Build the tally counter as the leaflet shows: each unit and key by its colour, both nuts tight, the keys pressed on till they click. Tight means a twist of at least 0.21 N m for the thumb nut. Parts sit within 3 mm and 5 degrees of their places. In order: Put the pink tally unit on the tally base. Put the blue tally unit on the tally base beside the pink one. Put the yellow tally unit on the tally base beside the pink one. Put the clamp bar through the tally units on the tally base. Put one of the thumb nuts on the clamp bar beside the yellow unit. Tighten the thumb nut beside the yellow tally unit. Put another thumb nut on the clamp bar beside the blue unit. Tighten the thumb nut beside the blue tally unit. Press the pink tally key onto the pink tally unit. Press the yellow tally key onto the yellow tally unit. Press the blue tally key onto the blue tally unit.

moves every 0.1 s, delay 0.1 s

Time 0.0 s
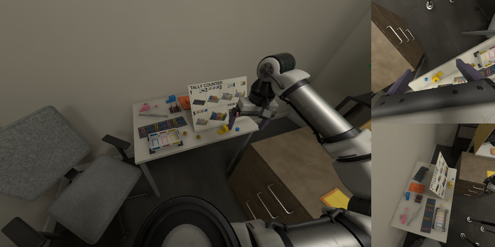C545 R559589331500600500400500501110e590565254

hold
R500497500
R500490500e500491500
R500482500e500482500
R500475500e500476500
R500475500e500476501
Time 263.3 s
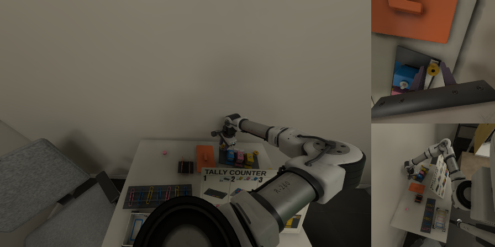C544 R561665362499600501466499594037e584566285

hold
R500500500500500500495
hold
R500500500500500500495
hold
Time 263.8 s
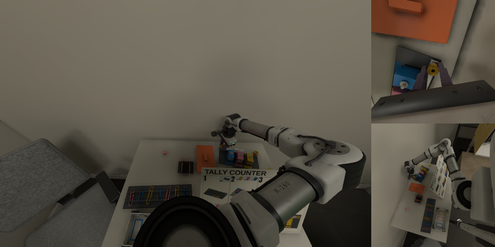C544 R561665362499600501466499594027e584566285

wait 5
R500500500500509500500
R500500500500524500500
R500500500500535500500
R500500500500538500500
R500500500500539500500
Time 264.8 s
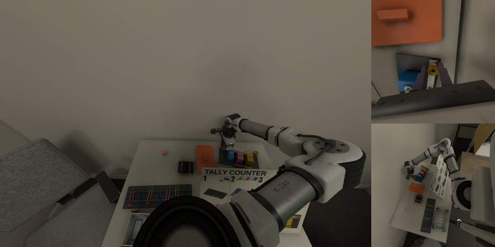C544 R561665362500600501494499600027e584565285

R500500500500539500500
R500500500500539500500
R500500500500537500500
R500500500500524500500
hold
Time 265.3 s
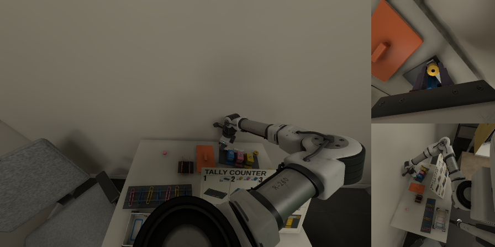C544 R561665362500600501559499581027e583562286

hold
hold
R500500500500500500515
hold
hold
hold
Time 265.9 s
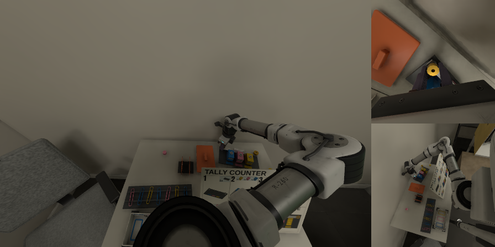C545 R560667361500600501566499576035e581563285

hold
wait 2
R500500500500487500500
R500500500500465500500
R500500500500448500500
R500500500500442500500
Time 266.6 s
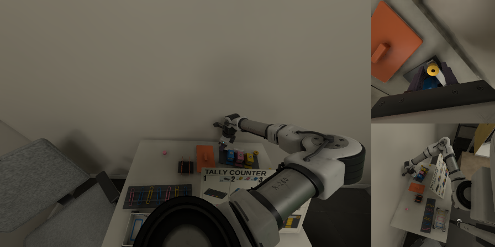C545 R560666361500600501547499588042e581564285

R500500500500441500500
R500500500500454500500
R500501500500476500500
hold
hold
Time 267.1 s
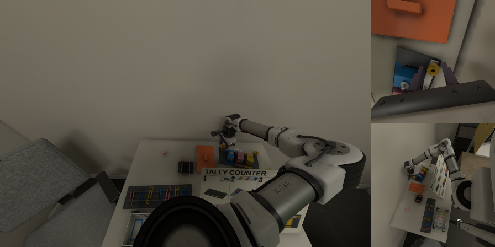C544 R561665362499600501466499594042e584566285

hold
hold
R500499500500500500495
hold
hold
hold
